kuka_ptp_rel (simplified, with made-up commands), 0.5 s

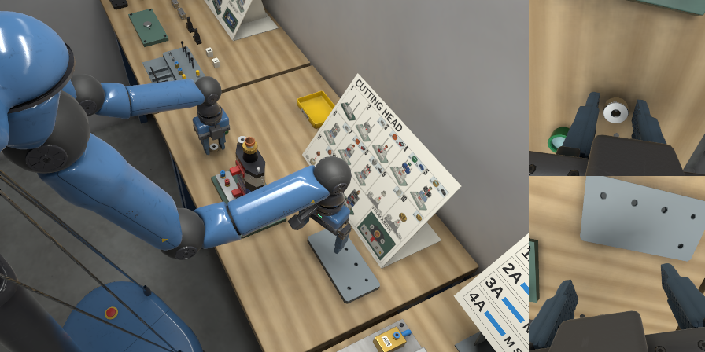R joints 28 16 89 0 -105 -28, 479 -430 132, 0 0 -100, 0 -100 0, 94. L joints -21 31 46 0 -77 -92, 563 33 20, 0 0 -100, -93 38 0, 38. Torso joints 832. Base. Camera -49 -723 1105, 46 41 -79, 67 -74 0

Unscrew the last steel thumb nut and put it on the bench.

R: PTP_REL {A1 0.01, A2 -0.06, A3 0.12, A4 0.00, A5 -0.04, A6 -0.01}
L: PTP_REL {A1 0.09, A2 -1.17, A3 4.48, A4 0.01, A5 -3.30, A6 -0.61}
